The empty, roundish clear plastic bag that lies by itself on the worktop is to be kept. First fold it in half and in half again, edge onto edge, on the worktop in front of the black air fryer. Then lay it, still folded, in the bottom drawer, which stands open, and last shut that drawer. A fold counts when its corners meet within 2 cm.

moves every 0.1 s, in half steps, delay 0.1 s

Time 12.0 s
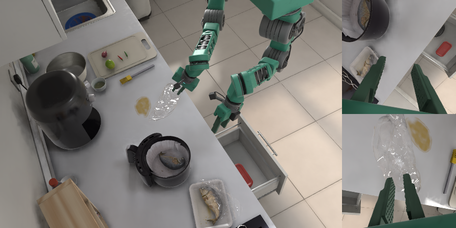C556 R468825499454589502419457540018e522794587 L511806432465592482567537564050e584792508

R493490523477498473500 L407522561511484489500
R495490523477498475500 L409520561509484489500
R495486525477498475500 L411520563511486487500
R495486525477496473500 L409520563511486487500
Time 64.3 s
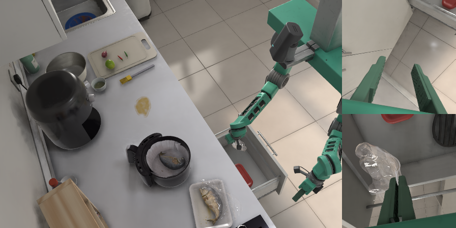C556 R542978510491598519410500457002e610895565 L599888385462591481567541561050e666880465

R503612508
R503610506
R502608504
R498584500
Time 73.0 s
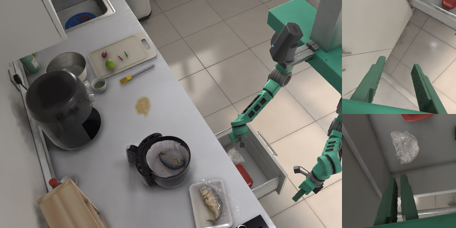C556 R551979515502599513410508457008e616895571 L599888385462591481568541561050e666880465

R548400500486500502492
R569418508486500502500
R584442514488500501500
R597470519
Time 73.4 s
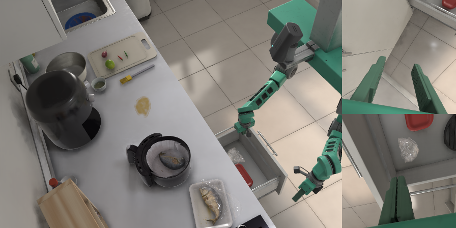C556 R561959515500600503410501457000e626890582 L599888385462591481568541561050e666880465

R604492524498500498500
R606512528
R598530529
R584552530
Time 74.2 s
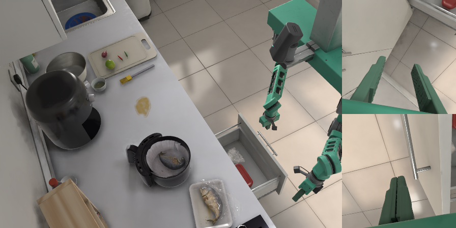C556 R597969526500600500410500457000e626881611 L599888385462591481568541561050e666880465

R498576496
R498548498
Re500528504
hold
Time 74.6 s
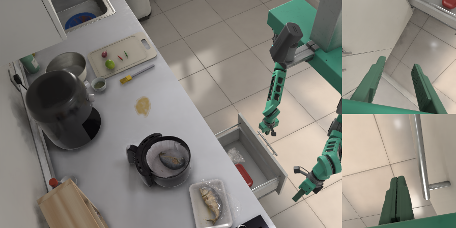C556 R597984525500600500410500457000e625885608 L599888385462591481567541561050e666880465

Re501524508
hold
R500500498
R496502496500500502500
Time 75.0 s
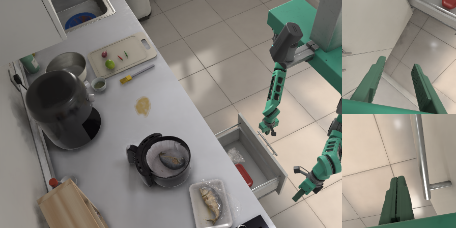C556 R597984526500600500410500457000e625884608 L599888385462591481567541561050e666880465

R479504490497500508500
R459506481493500513500
R445506474492500515500
R436504469492500517500
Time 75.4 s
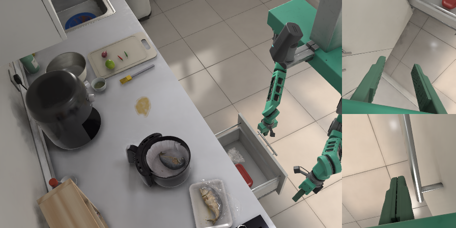C556 R593985523495600498410494457000e626885607 L599888385462591481567541561050e666880465

R414502458492500519500
R395500450492500517500
R387498445492500517500
R389496447492500517500
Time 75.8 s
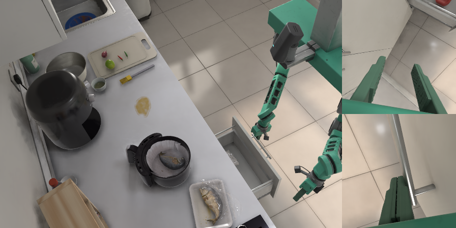C556 R575986515482598491412480458000e628891595 L599888385462591481568541561050e666880465

R395496450492500517500
R402496451492500517500
R402498453492500517500
R402498453494500515500
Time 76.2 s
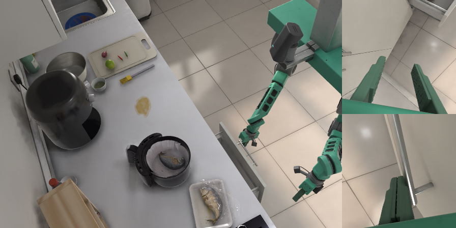C556 R556986506472595486414469459000e625895586 L599888385462591481568541561050e666880465

R402496453493500513500
R402496453493500513500
R402496453495500513500
R404496455495500511500
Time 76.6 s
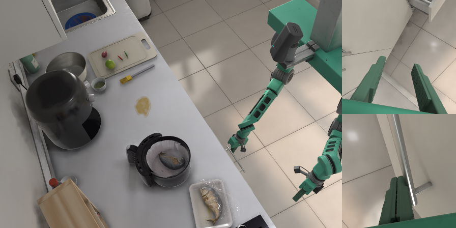C556 R536987496463591482418459460000e618899574 L599888385462591481568541561050e666880465

R406494455495500511500
R408494456495500511500
R417494459495500511500
R427494464495500509500
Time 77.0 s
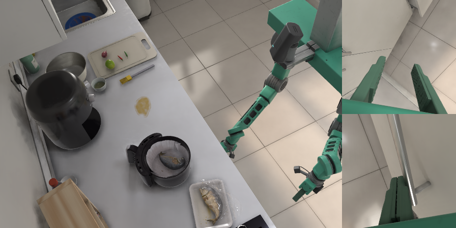C556 R516987487457588479421452462000e607900562 L599888385462591481568541561050e666880465

R440496471497500506500
R449496476498500504500
R459496481
R468496486
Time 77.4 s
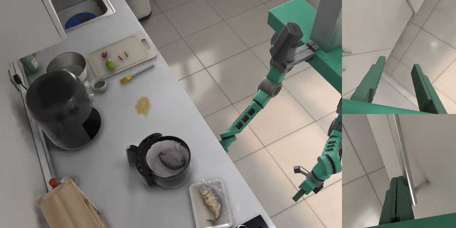C556 R503987480453585477423448463000e597898554 L599888385462591481568541561050e666880465

R481496492
hold
hold
hold
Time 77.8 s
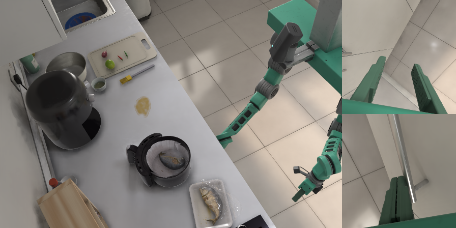C556 R498986478453585477423447463000e594897551 L598888385462591481567541561050e666880465

hold
R500500498
hold
R500502498
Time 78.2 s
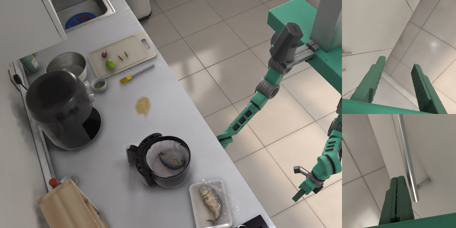C556 R499986478453585477423447463000e594897551 L599888385462591481567541561050e666880465

hold
hold
hold
R519496508
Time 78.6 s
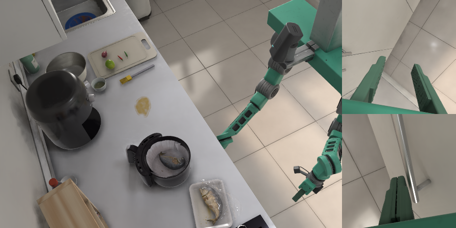C556 R499986478453585477423447463000e594897551 L599888385462591481568541561050e666880465

R536492516
R545492523
R547488525500500500527
R557466536503500494500
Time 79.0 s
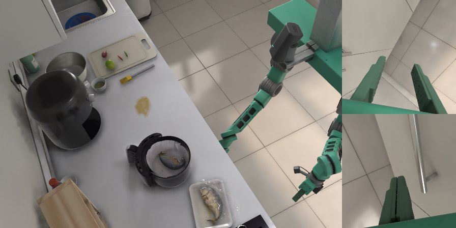C556 R506984482453585477423448463000e600899556 L599888385462591481568541561050e666880465

R572446548508500485540
R581434555510500481540
R583436557510500479540
R583434557510500479540
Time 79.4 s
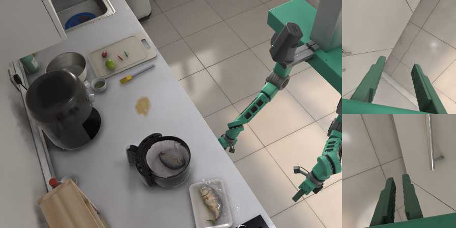C556 R524971493464591482418460460024e614898569 L599888385462591482568541561050e665880465

R575438552510500481540
R548460533507500487540
R517486510503500494538
R500500500
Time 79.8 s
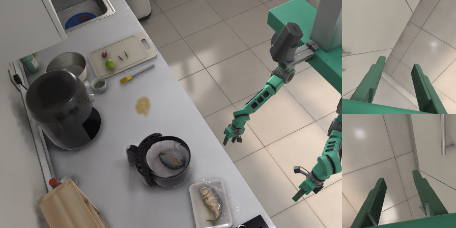C556 R535962501472595486414469459060e620896575 L599888385462591481568541561050e666880465

hold
hold
hold
R502502502
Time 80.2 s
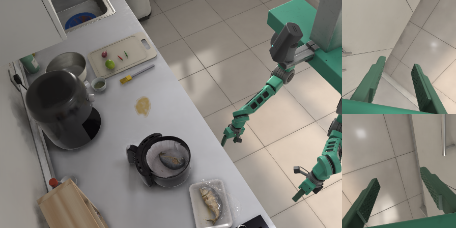C556 R534962501472595487414469459080e620896575 L599888385462591481568541561050e666880465

R502502504
hold
hold
hold
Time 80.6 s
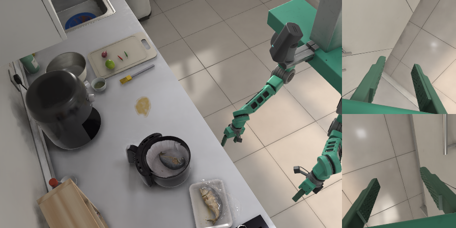C556 R535962501473595487414469459080e620896575 L599888385462591481568541561050e666880465

hold
hold
hold
hold
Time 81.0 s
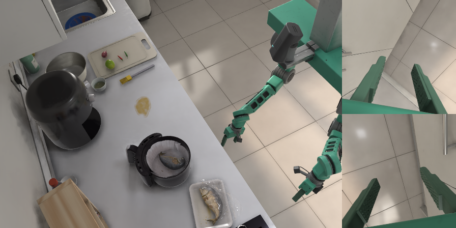C556 R535962501472595487414469459080e620896575 L599888385462591481567541561050e666880465

hold
hold
